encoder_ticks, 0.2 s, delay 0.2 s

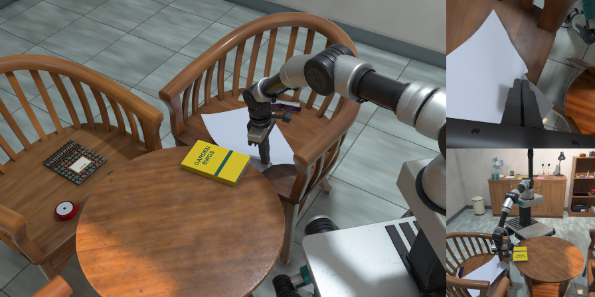R joints 61 92 -3 47 1 47 -26, 280 -528 478, -10 6 -99, 57 82 0, 2. Torso joints 105. Camera 587 546 1680, -11 -69 -72, -98 19 -3
2740,3091,2008,2587,2055,2581,1748,2,105

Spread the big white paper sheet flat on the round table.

2729,2911,2007,2727,2055,2625,1748,0,105
